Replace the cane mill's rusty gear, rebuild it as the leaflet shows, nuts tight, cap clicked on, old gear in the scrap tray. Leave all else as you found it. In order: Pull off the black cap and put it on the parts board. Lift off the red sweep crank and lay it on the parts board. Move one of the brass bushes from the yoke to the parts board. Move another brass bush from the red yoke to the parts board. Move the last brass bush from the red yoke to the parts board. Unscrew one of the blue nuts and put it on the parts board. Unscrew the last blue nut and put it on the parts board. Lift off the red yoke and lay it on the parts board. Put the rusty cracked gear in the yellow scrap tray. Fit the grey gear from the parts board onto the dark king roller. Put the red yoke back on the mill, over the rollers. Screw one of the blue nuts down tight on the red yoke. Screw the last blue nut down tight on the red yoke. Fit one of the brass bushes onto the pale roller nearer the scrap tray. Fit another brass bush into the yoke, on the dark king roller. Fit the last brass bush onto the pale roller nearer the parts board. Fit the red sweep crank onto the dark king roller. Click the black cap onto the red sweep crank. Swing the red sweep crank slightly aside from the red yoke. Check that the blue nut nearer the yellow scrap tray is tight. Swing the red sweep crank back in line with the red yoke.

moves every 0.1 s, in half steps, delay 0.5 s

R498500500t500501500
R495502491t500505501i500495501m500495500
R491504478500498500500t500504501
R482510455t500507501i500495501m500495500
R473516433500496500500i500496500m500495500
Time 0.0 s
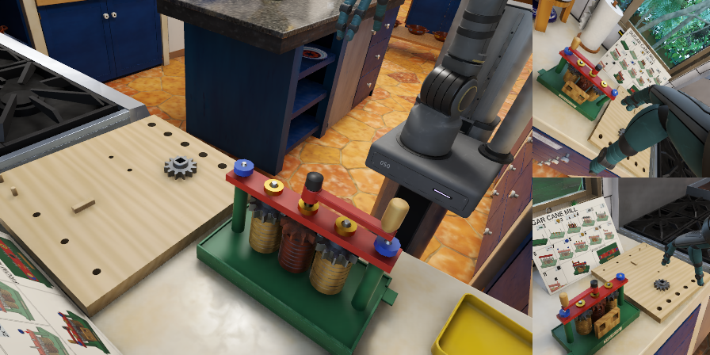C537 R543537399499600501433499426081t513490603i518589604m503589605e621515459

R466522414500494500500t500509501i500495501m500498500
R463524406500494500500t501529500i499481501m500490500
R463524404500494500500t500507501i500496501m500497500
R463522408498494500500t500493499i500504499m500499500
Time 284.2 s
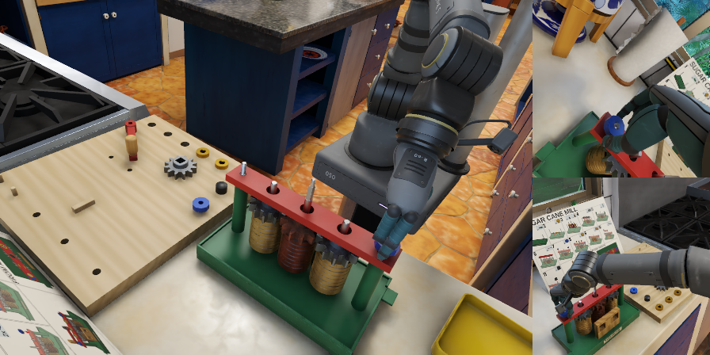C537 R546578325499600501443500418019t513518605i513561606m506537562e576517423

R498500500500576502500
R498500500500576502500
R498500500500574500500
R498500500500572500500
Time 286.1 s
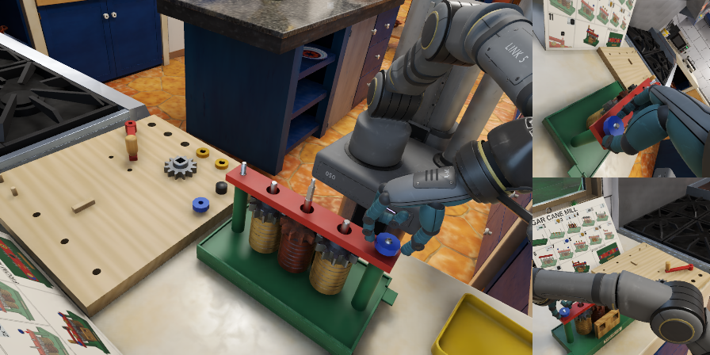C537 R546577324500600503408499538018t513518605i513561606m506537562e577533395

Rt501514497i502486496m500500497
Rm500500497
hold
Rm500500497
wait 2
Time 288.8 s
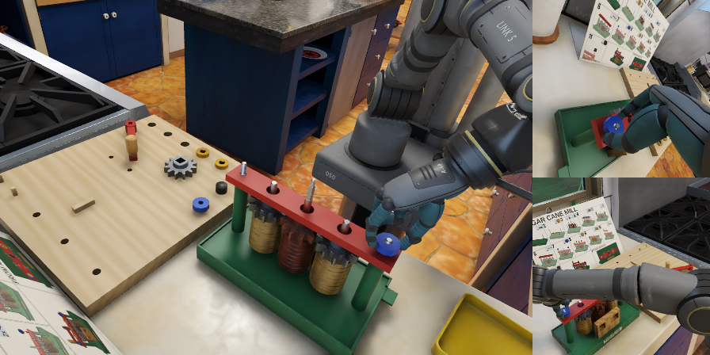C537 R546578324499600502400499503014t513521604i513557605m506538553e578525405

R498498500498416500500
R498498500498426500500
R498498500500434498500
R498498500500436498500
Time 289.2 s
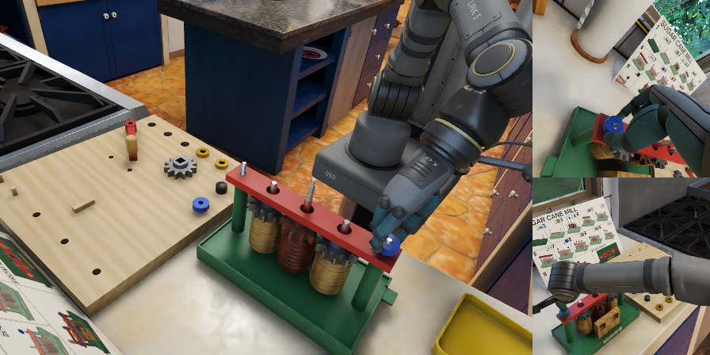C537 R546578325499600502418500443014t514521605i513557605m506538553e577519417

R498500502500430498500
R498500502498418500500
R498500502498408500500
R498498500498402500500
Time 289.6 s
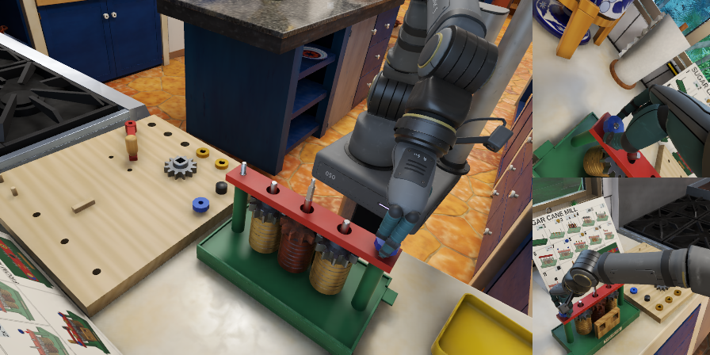C537 R546578325497600501452500412013t514522605i512558605m506538553e575517424

R498498500500402498500
R498498500500400498500
R498500500500406498500
R498500500498414500500
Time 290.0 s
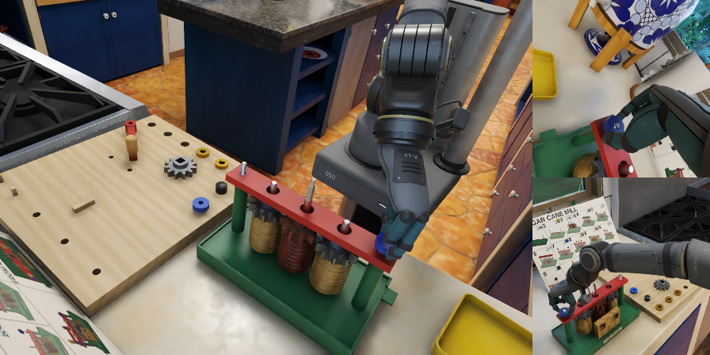C537 R546578325498600500499500400013t514522605i512558605m506538553e572518423

R498500502500422500500t499513496m500500499
R498500502500424500500
R498500502502440500500
R498500502500464500500
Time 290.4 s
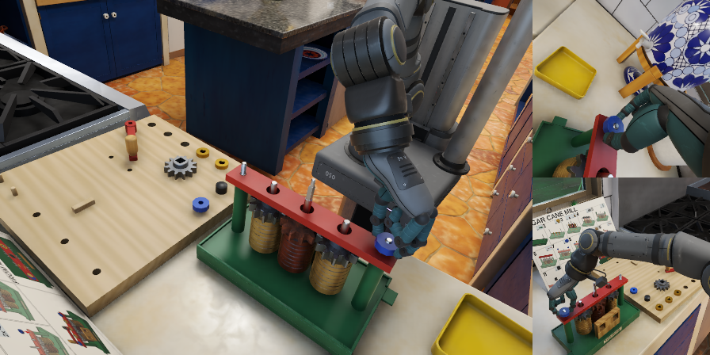C537 R545577325499600499555500417013t514522605i513557605m506538553e561522417

hold
hold
hold
R498498502500500500500
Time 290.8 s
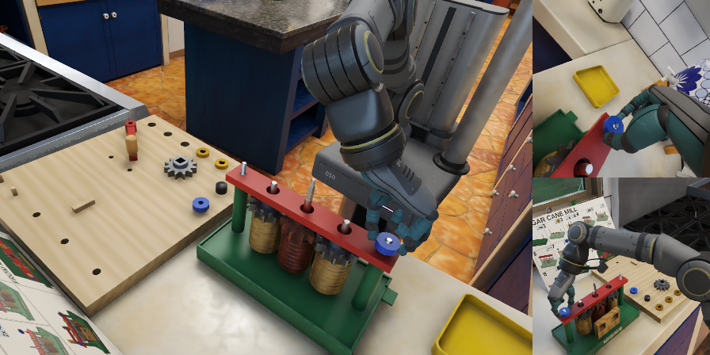C537 R545577325500600497588499452013t514521604i513557605m506538552e552531408

hold
hold
R498496502
hold
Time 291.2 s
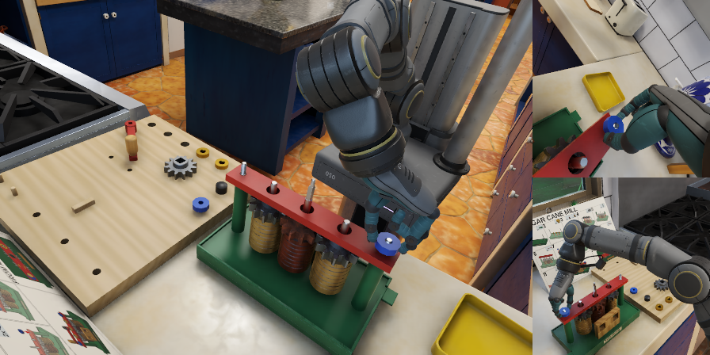C537 R545577325500600497592499462013t513522604i513558605m506538552e551536404

hold
R498498502
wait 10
R500498502
hold
hold
hold
hold
R498500500
hold
hold
Rt501513497
Rt500506499i501494499
Rt499500500i500501500
Rt500499500
Rt500498500i500502500
Rt500498500i500502500
hold
Rt500498500m500500501
Rm500499504
Rt499499500m500498506
Rm500498506
Rm499500505
Rm499501504
hold
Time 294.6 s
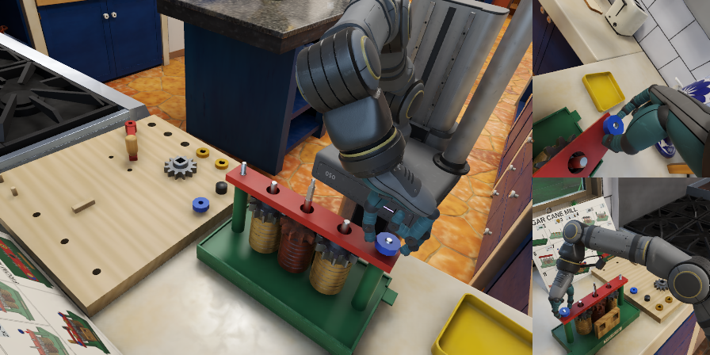C537 R545577325500600497592499462018t513518604i513561605m506538552e550536404

hold
Rm500500501
hold
hold
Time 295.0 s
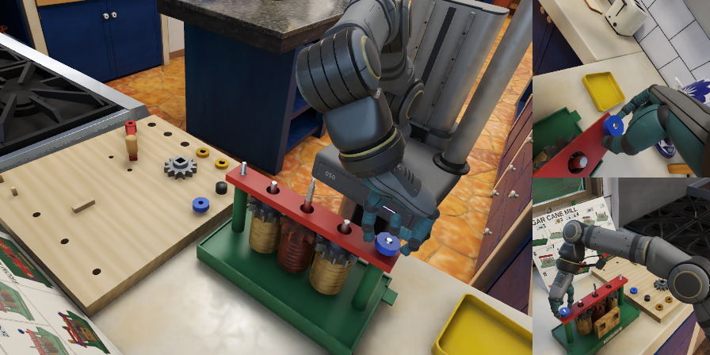C537 R545577325500600497592499462018t513518605i513561605m506536559e550536404

R500498502500506500500
R500498502500526500500
R500498502500548500500
R500498502500562500500
R500498502500570500500
R500498502500574500500
R498500502500576500500
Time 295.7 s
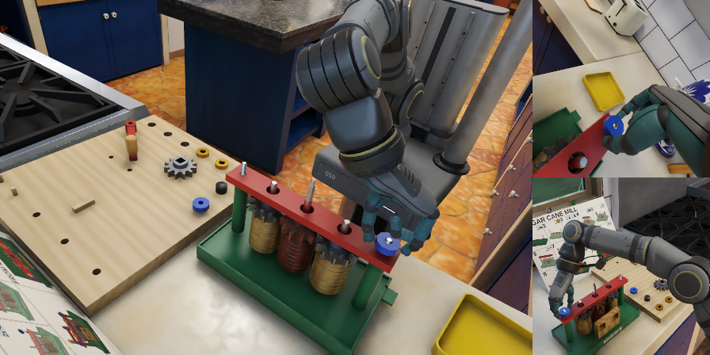C537 R545577325500600497592499461019t513517605i513562605m505536562e551535404

R498498502500576500500
R498500502500576500500
R500498502500574502500
R500498500500574502500
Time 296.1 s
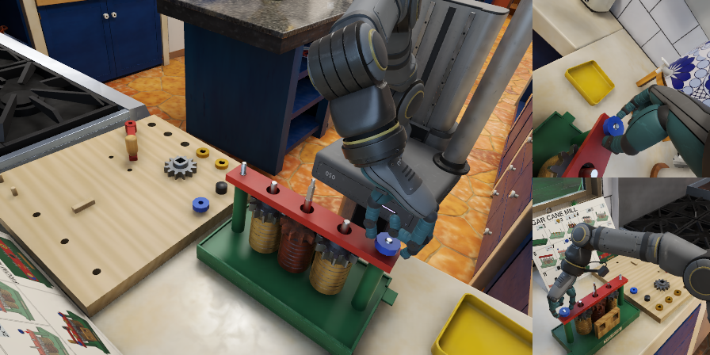C537 R546577325499600498574499433019t513517605i513562605m505536562e555528412

R500498500500574502500
R500498500500576500500
R500498500500572500500
R498498498500568500500
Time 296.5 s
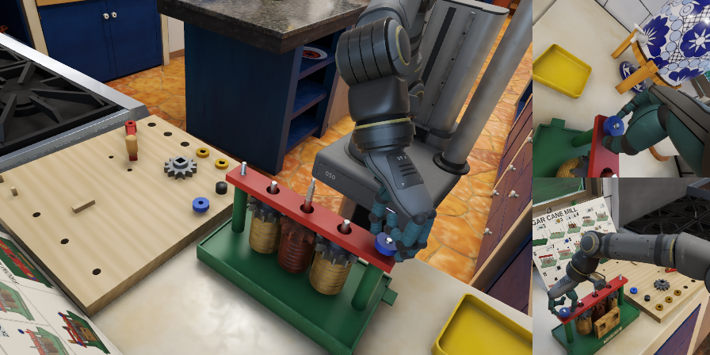C537 R546577325499600499536500407019t513517605i513562605m505536562e564521419

R498500498500566500500
R498500500500566500500
R500498500500570500500
R498498500500572502500
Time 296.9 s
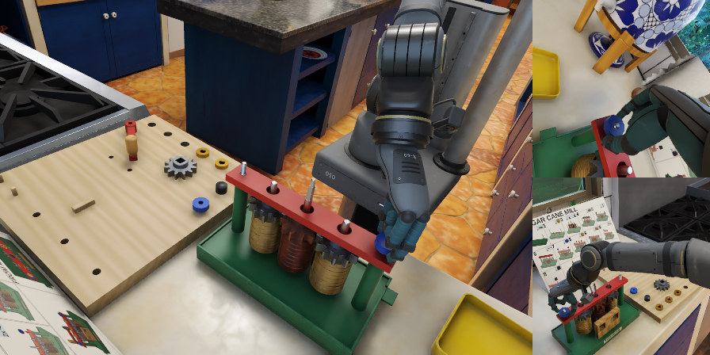C537 R546578325497600500491500400019t513517605i513562605m505536562e572518424

R498498500500576502500
R496500501500576502500
R498498502500576500500
R498500500500576500500
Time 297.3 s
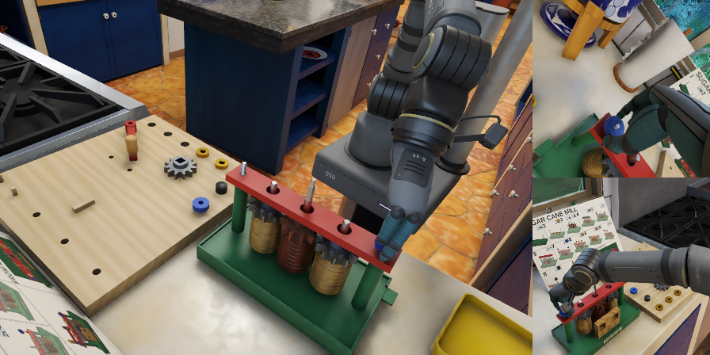C537 R546578325498600501452500412019t513517605i513562605m505536562e575517423

R498500500500576500500
R498500500500576502500
R498500500500576502500
R498500500500574500500
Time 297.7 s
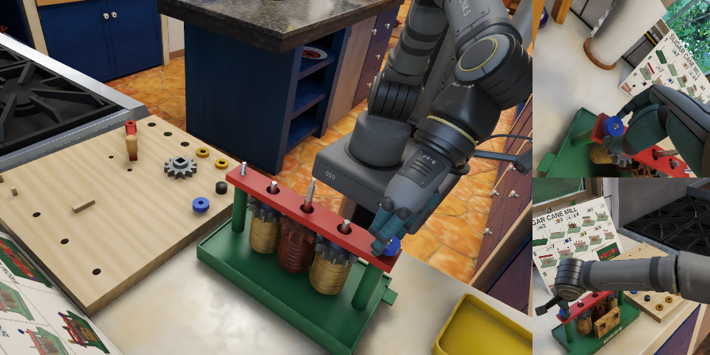C537 R546577325498600502419500442019t513517605i513562605m505536562e577519419

R500500500500572500500
R498500502502568500500
R500500502502546500500
hold
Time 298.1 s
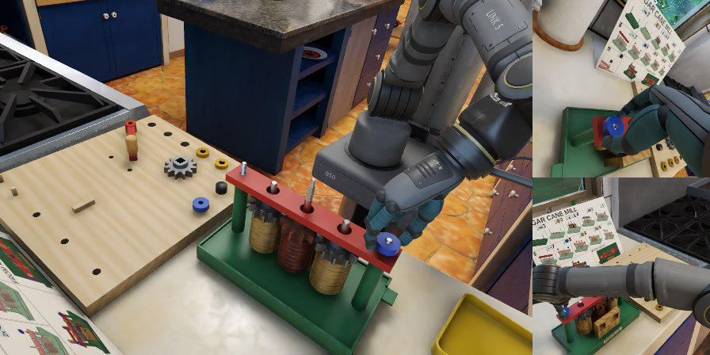C537 R546577324499600503401500484019t513517605i513562605m505536562e577523409

R498500502500506500500
hold
hold
hold
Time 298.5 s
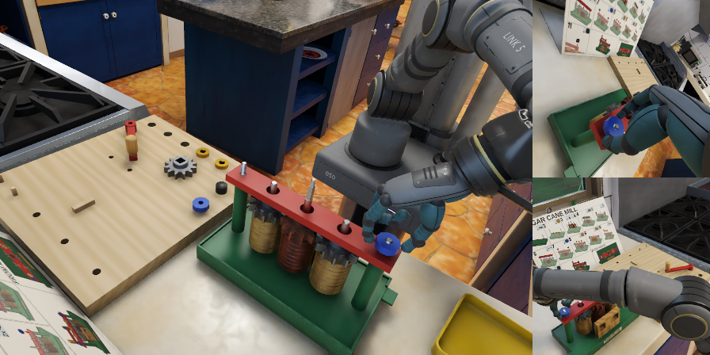C537 R546577324500600503404500529019t513517605i513562605m505536562e578531397

hold
Rt500505500i500495500
hold
Rt500505500i500495500
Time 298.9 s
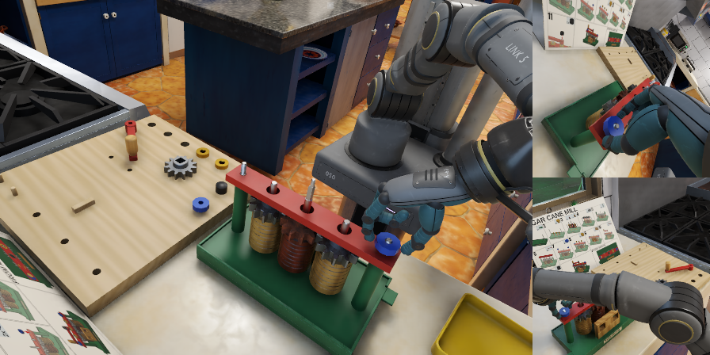C537 R546578324500600503408499539019t513517605i513562605m505536562e578534394

Rt500501500i500498500
Rt501506498i501493498
Rt501511497i502488497m500500498
Rt501514496i502486496m500500497
hold
Rm500500497
hold
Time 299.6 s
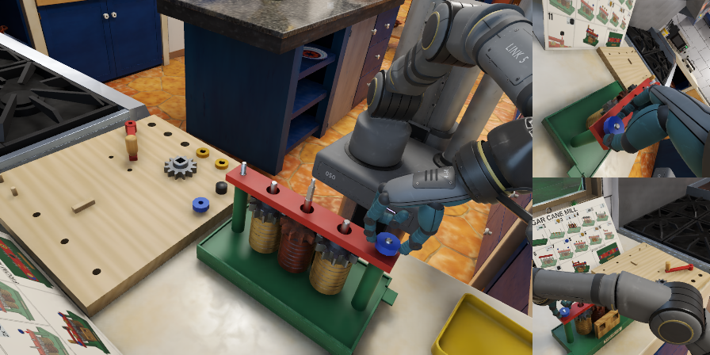C537 R546578324500600503408499539014t513521604i513558605m505536562e578534394

Rm500500497
hold
hold
Rm500500498
hold
hold
Rm500501498
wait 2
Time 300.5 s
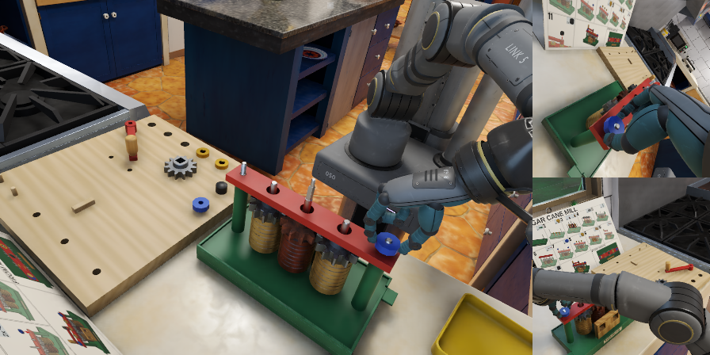C537 R546578324500600503408499539013t513521604i513557605m505536555e578534394

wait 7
R498498502500486500500
R498498502500462500500
R498498502500440500500
R498498502500430498500
R498498502500424498500
R498498502498416498500
R498498502498410500500
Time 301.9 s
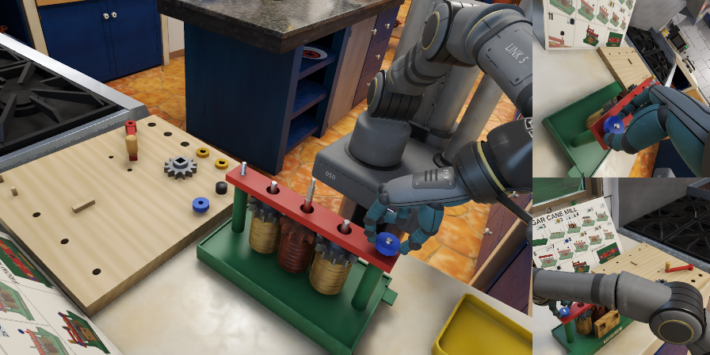C537 R546578324500600503407499537014t513521604i513557605m505537553e578533395

R500498502498406500500
R500498502500404500500
R500498502500402498500
R500498502498408498500
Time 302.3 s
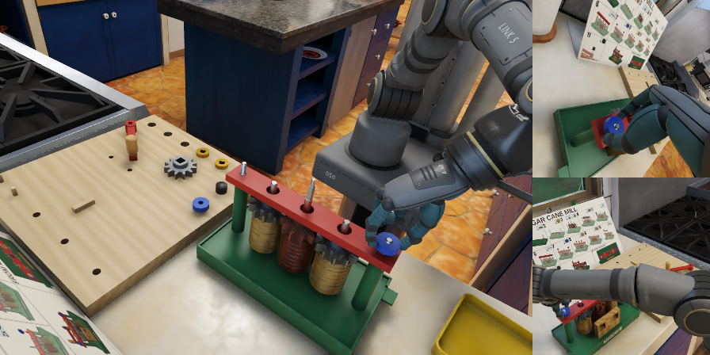C537 R546578324499600504400500499014t513521604i513557605m505537553e578525405

R498498502498420500500
R498498502498430500500
R498498500500434500500
R498498500500436498500
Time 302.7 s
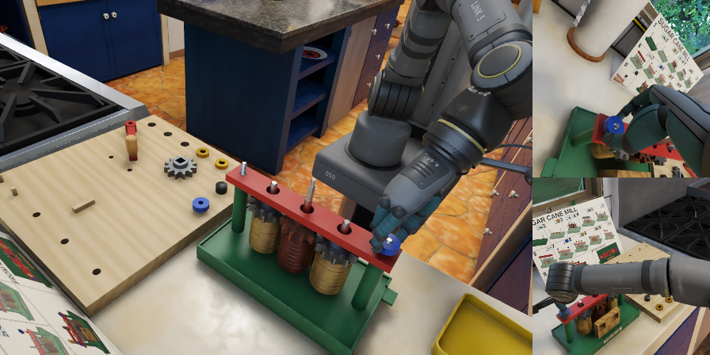C537 R546578325498600503416500445013t513521604i513557605m505537553e577519418

R498498502500428498500
R498498502500416498500
R498498500500406498500
R498498500501402496500
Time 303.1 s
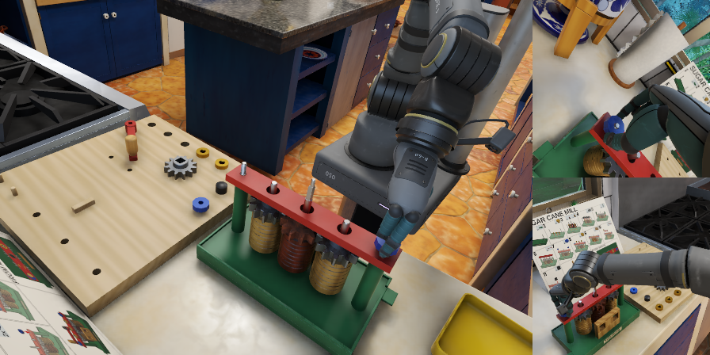C537 R546577325497600501454499411013t513522604i513558605m505537553e576517424

R498498500499400496500
R498498500499400496500
R498498500498408498500
R500498500500416498500
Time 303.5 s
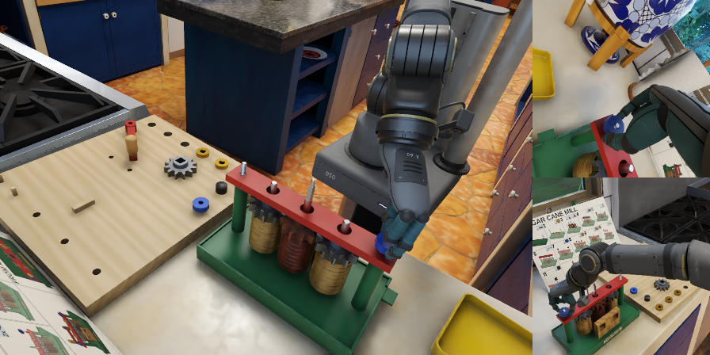C537 R546577325496600500496500400013t514522604i513558605m505537553e572518423

R500500502500422498500
R500500502500426498500
R500500502502446498500
hold
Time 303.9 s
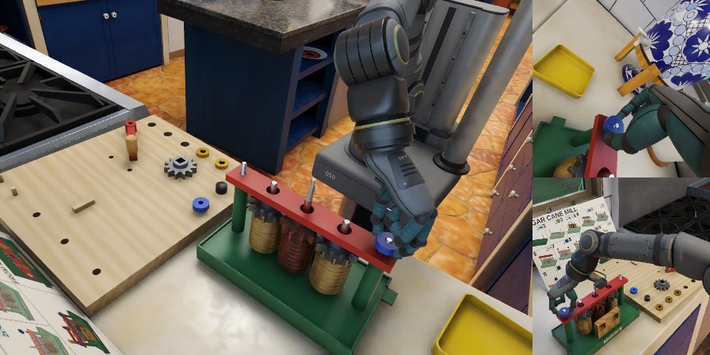C537 R545577325498600498553499415013t514522604i513558605m505537553e561523417

hold
R500500502500498500500
hold
hold
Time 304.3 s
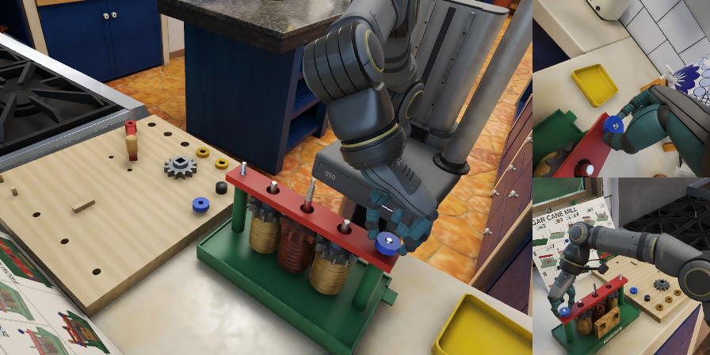C537 R545577325499600497587499450013t514522604i513558605m505537553e553532408

Rt499513497i502486496
R500498502
hold
R500496500
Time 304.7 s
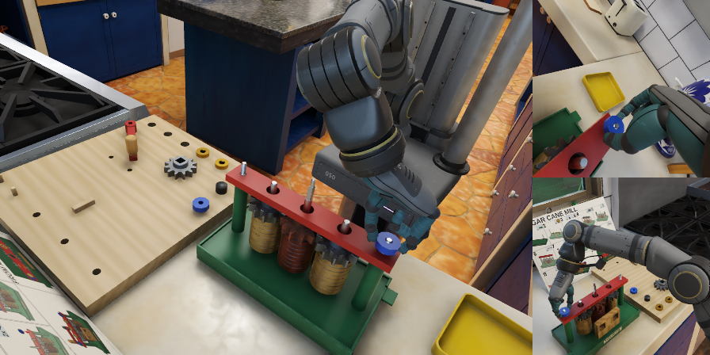C537 R545577325500600497592499462013t514522604i513558605m505537553e551535404

hold
R498496500
R500498502
hold
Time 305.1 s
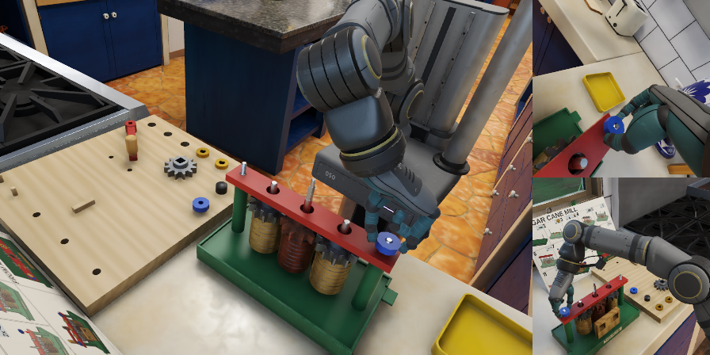C537 R545577325500600497592499462014t513521604i513557605m505537553e551535404

hold
hold
hold
hold
hold
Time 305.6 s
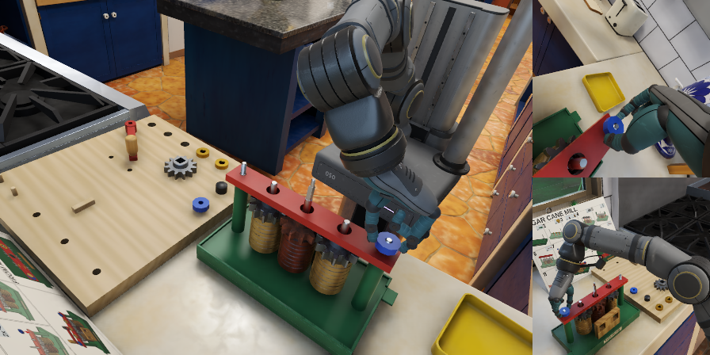C537 R545577325500600497592499462014t512521604i513557605m505537553e551535404

hold
hold
R498498500
hold
hold
hold
R500500502
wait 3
Rt501507499i501493499
Rt501500500i500499500
Rt500499500i500501500
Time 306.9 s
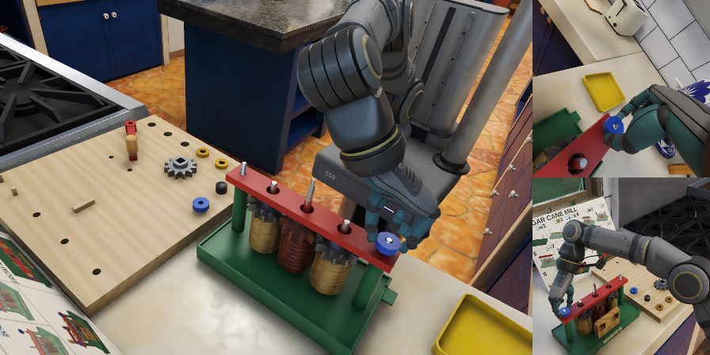C537 R545577325500600497592499462014t512521604i513557605m505537553e551535404

Rt500499500i500502500
Rt500498500i500502500
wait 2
Rm500500502
Rm500500505
Ri500501500m500499506
Rm500499506
Rm500500505
Rm500500502
Rm500500502
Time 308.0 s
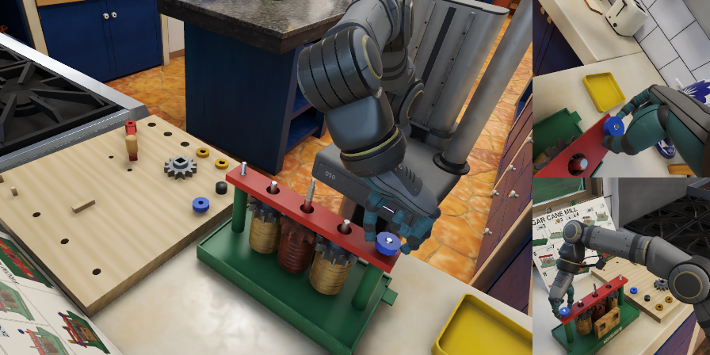C537 R545577325500600497592499462018t512518605i513560605m505537553e551535404

Rm500500501
hold
hold
R498498500500514500500
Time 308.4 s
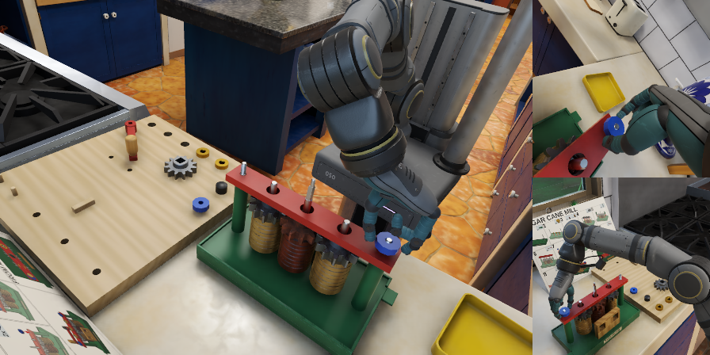C537 R545577325500600497592499462018t512518605i513561605m505536560e551535404

R498498500500536500500
R498498502500558500500
R500498502500568500500
R500498502500572500500
R500498502500574500500
R498500502500576500500
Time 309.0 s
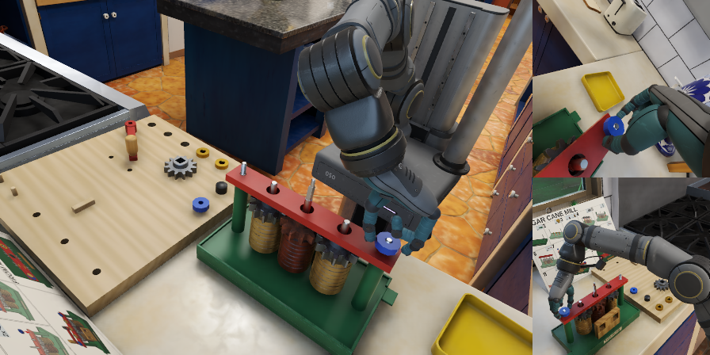C537 R545577325500600497591499458019t512518605i513561605m505536562e551535404

R498498502500576500500
R498498500500576502500
R498498500500576502500
R500500500500576502500
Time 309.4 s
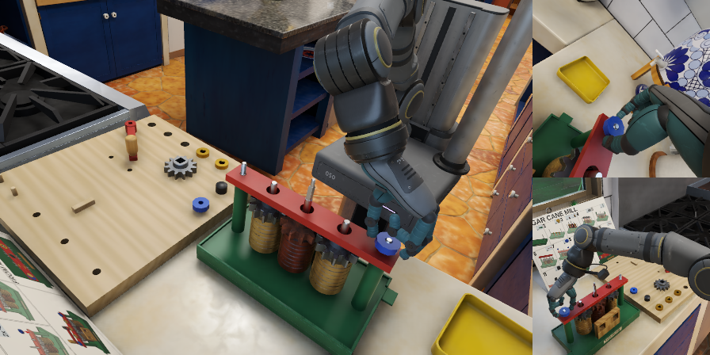C537 R546577325499600498566499425019t512518605i513561605m505536562e557526413

R500500502500574500500
R500498500500574500500
R498498500500570500500
R498498498500566500500
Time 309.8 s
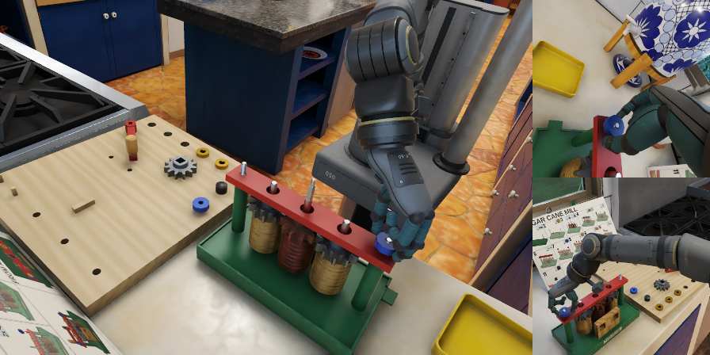C537 R546577325498600499525500403019t512518605i513561605m505536562e565520420

R498498500500564500500
R498498500500566500500
R498498500500572502500
R498500500500576502500
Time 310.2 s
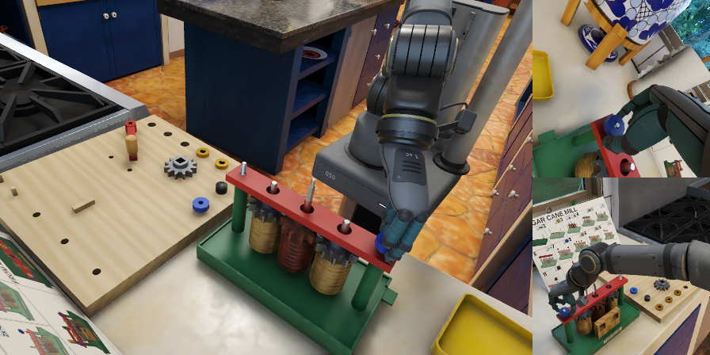C537 R546577325498600501480500402019t512518605i513561605m505536562e573517424

R498500500500578502500
R498500500500576500500
R498500500500576500500
R498500500500576500500
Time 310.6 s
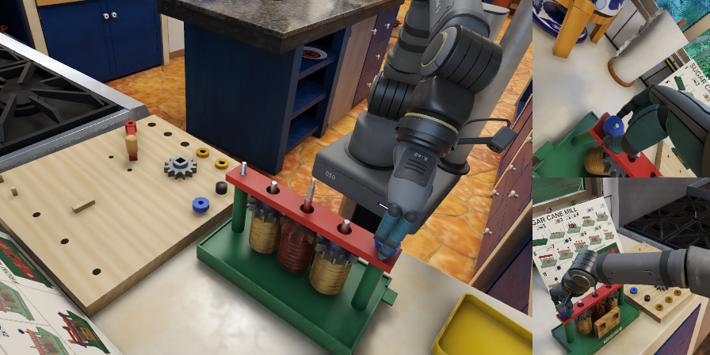C537 R546577325498600502444500417019t512518605i513561605m505536562e576517423

R498500502500576502500
R498500502500576502500
R498498502500574500500
R498500500500574500500
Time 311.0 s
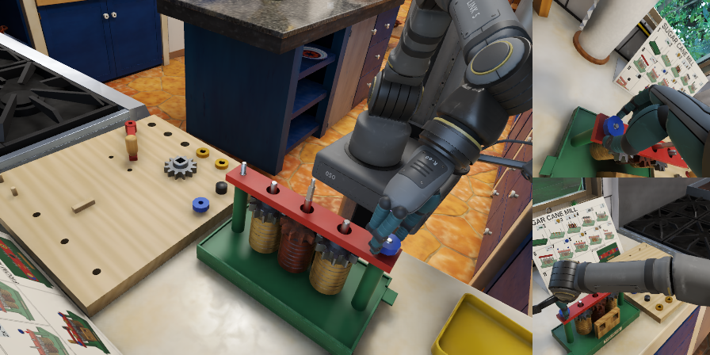C537 R546577325499600503413500451019t512518605i513561605m505536562e577519417

R498500500502572500500
R500502500502558500500
R500500500502534500500
hold
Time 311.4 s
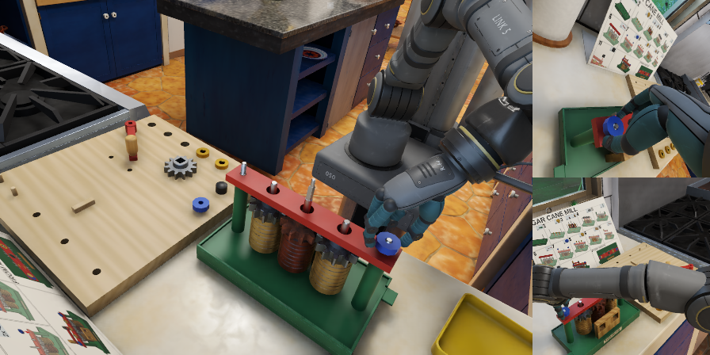C537 R546577324499600503400499496019t512518605i513561605m505536562e578524408

hold
R498500502
hold
hold
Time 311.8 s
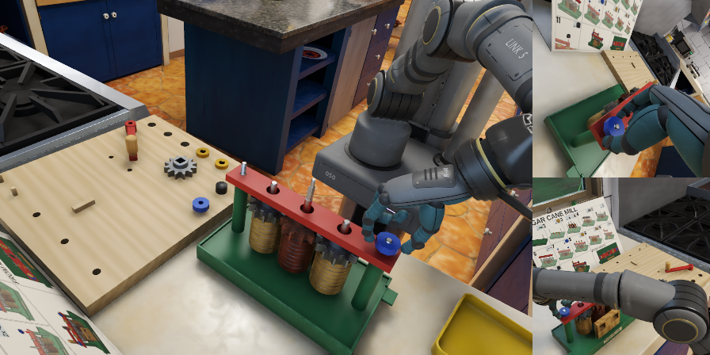C537 R546577324501600503407499536019t512518605i513561605m505536562e578532396

R497498504
hold
R498498502
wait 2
Rt501505500i500495500
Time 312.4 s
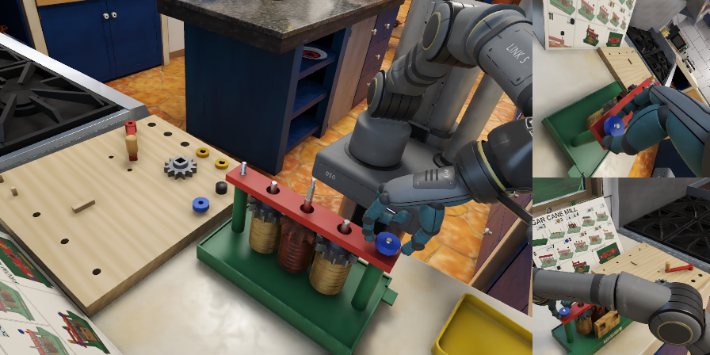C537 R546577324500600503408499538019t512518605i513561605m505536562e578534394

hold
Rt500505500i500495500
Rt500502499i500497499
Rt501507498i501492498m500500499
Rt501512497i502488497m500500497
Rt501514496i502486496
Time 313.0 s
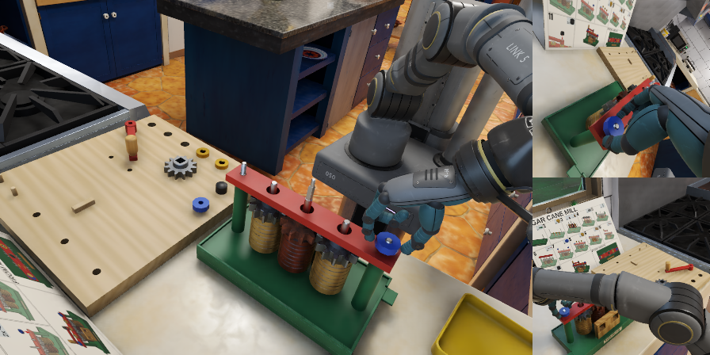C537 R546577324500600503408499538017t512518605i513561606m505536562e578534394

Rm500500497
Rm500500497
Rt501513497
Rm500500497
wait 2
Rm500500498
hold
